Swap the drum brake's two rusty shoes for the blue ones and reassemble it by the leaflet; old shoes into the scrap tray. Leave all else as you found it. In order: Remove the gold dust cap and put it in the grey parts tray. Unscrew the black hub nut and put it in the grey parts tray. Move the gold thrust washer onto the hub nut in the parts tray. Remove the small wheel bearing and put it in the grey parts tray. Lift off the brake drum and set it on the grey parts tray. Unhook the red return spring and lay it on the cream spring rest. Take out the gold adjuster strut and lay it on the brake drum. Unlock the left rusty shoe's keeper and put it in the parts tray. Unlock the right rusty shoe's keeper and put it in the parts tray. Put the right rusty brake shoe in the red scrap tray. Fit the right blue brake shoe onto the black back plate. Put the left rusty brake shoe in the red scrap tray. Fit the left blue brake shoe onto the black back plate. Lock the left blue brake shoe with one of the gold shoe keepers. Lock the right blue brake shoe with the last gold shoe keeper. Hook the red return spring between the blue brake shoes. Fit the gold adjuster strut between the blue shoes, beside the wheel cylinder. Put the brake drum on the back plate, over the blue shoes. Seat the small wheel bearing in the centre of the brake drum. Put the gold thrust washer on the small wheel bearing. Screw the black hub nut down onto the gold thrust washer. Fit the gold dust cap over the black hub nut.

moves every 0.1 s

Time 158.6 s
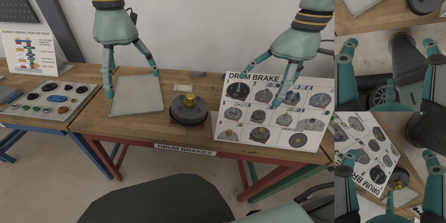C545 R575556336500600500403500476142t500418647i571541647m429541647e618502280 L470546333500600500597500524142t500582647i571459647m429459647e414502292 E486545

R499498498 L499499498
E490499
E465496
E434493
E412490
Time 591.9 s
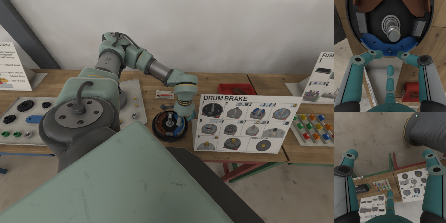C554 R628553213500600500433500575142t500418647i571541647m429541647e599499149 L518639341506600504447500585036t500526647i523487647m477487647e452562365 E548554

L499477499
L498477499500502500500
L498478499500506500500
L495478500500510501500
L492479500499514501500
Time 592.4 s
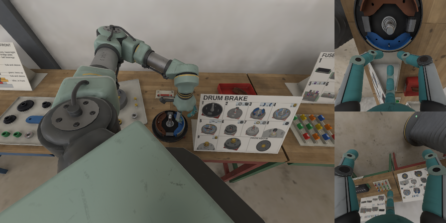C554 R628553213500600500433500575142t500418647i571541647m429541647e598499149 L517629341505600503454500589036t500526647i523487647m477487647e450557365 E548554

L487482501499517501500
L482486501499518501500
L479491501500519501500
L477494502500519501500
L477497502500519501500e480492495
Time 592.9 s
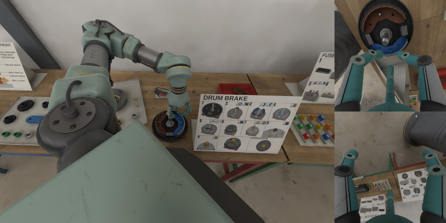C554 R628553213500600500433500575142t500418647i571541647m429541647e599499149 L509625342505600501480500598036t500526647i523487647m477487647e442553364 E548554

L478498503500518501500
L478499503500518501500
L478498503500518501500
L478498502500518501500
L478498502500518501500
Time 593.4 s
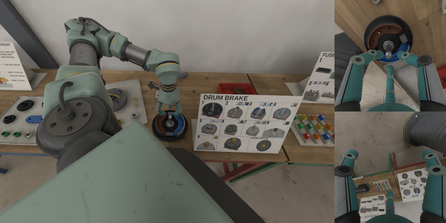C554 R628552213500600500433500575142t500418647i571541647m429541647e598498149 L499624343503600500508500600036t500526647i523487647m477487647e432550361 E548554

L478499502500518501500
L478499502500518502500
L478500501500518501500
L478502500501519501500
L479505498501519501500
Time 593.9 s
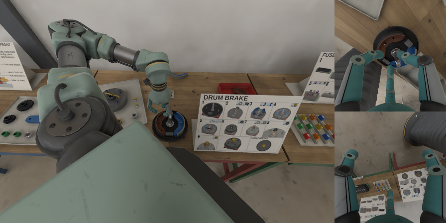C554 R628553214500600500433500575142t500418647i571541647m429541647e599498149 L490625344502600500536500593036t500526647i523487647m477487647e422550357 E548554

L481509497501518501500
L485513495500515501500
L489517494500512501500
L493520494
L496521496
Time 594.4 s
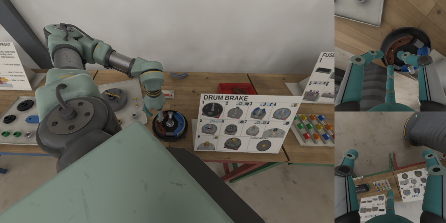C554 R628553214500600500433500575142t500418647i571541647m429541647e599498150 L485632342500600500553500585036t500526647i523487647m477487647e418552354 E548554

L497521497
L498521498
L499518499
L499514499
L500508499
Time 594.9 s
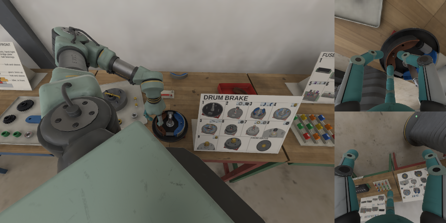C554 R628553214500600500433500575142t500418647i571541647m429541647e599498149 L484640342500600500553500585036t500526647i523487647m477487647e420554355 E548554

Le504498503
hold
L499499500
hold
L499499499500501500500
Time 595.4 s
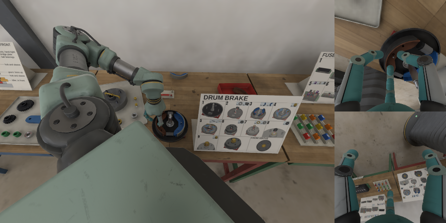C554 R628553214500600500433500575142t500418647i571541647m429541647e599498149 L484641342500600500553500585036t500526647i523487647m477487647e421554356 E548554

L499499499
hold
hold
L500501499
L500503499
L500504499
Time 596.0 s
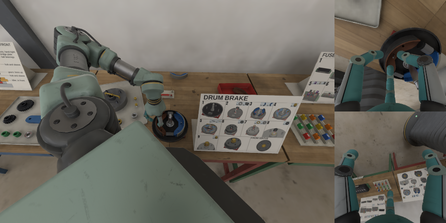C554 R628553214500600500433500575142t500418647i571541647m429541647e599498149 L484642342500600500554500584036t500526647i523487647m477487647e422554356 E548554

L500504500
L500503500
hold
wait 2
L500500499
L500501498
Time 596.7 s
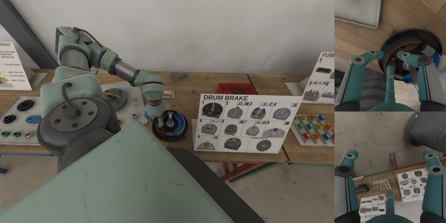C554 R628553214500600500433500575142t500418647i571541647m429541647e599498149 L485643342500600500554500584036t500526647i523487647m477487647e422555357 E548554

L500503498
L499505499
L499506500
L499506500
L499505499
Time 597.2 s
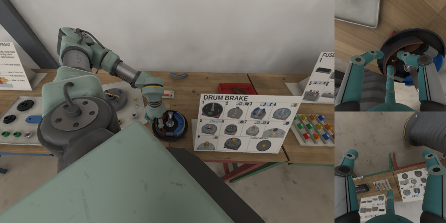C554 R628553214500600500433500575142t500418647i571541647m429541647e599498149 L485646342500600500554500584036t500526647i523487647m477487647e423555357 E548554

hold
hold
hold
L499499500t500498500i498501500m502501500
Lt500495500i495503500m505503500
L498499500
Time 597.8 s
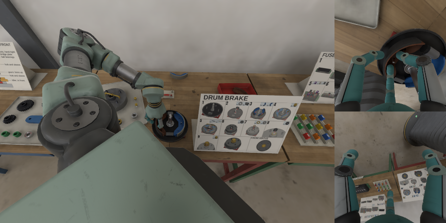C554 R628553214500600500433500575142t500418647i571541647m429541647e599498149 L485647342500600500554500584030t500523647i520489647m480489647e424556357 E548554

Lt500495500i495503500m505503500
Lt500495500i495503500m505503500
Lt500495500i495503500m505503500
Lt500495500i495503500m505503500
Lt500495500i494503500m505503500
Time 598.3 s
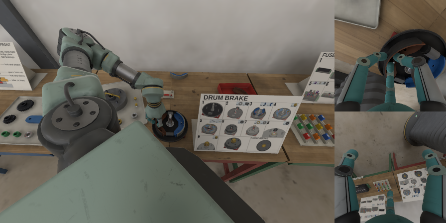C554 R628553214500600500433500575142t500418647i571541647m429541647e599498149 L484647342500600500554500584016t500516647i515492647m486492647e423556357 E548554

Lt500495500i499500499m505503500
Lt500495500m505503500
Lt500495500m506503499
Lt500494500m506503499
Lt500494499m502500499
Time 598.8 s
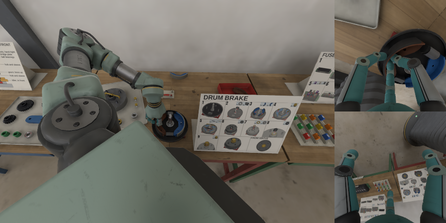C554 R628553214500600500433500575142t500418647i571541647m429541647e599498149 L484647342500600500554500584008t500509647i515491647m492496648e423556357 E548554

Lt500498499i496502499m504502498
Lt500497497i493504497m506504496
Li494504497m506503497
Lt500496498i494504497m506503497
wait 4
L500499499
L500500499
hold
hold
Lt500494498i491505496m508504496
Lt500486492i480511488m519510487
Lt500477484i468518476m530517474
